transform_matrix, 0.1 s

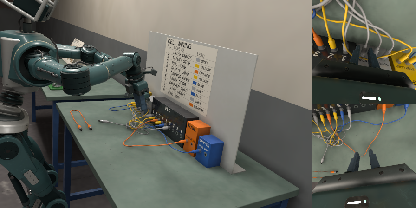R 438 -367 196, 32 3 -95, 11 -99 1, 28. L 611 -79 61, 32 0 -95, 0 100 0, 24. Base. Camera -95 -1411 572, 48 83 -29, 88 -47 11
right matrix: 0.942 0.110 0.317 0.438 0.106 -0.994 0.029 -0.367 0.319 0.006 -0.948 0.196; gripper: 0.028
left matrix: -0.948 0.004 0.319 0.611 0.005 1.000 0.002 -0.079 -0.319 0.003 -0.948 0.061; gripper: 0.024
base: 0.000 0.000 0.000

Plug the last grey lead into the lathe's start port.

right matrix: 0.885 0.339 0.320 0.438 0.322 -0.941 0.107 -0.338 0.337 0.008 -0.942 0.185
left matrix: -0.948 0.003 0.318 0.602 0.004 1.000 0.003 -0.075 -0.318 0.004 -0.948 0.093; gripper: 0.028
